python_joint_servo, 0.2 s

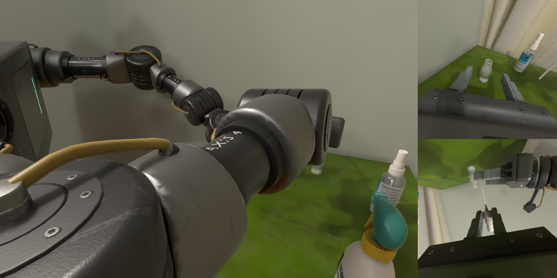R joints 110 68 -107 106 -21 6 96, 646 -320 755, 71 60 -36, -64 76 0, 20. L joints 93 -19 -113 58 -14 -39 -56, 707 -260 654, 84 -49 -24, -51 -86 0, 65. Torso joints 318. Camera 263 -685 964, 37 82 -44, 91 -41 1
right.servo_j([1.928, 1.182, -1.868, 1.844, -0.362, 0.103, 1.679])
right.gripper.move(0.020)
left.servo_j([1.630, -0.335, -1.975, 1.008, -0.249, -0.687, -0.973])
left.gripper.move(0.065)
torso.move(0.318)

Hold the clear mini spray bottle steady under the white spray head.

right.gripper.move(0.016)
left.servo_j([1.621, -0.340, -1.995, 0.972, -0.217, -0.643, -0.989])
left.gripper.move(0.061)
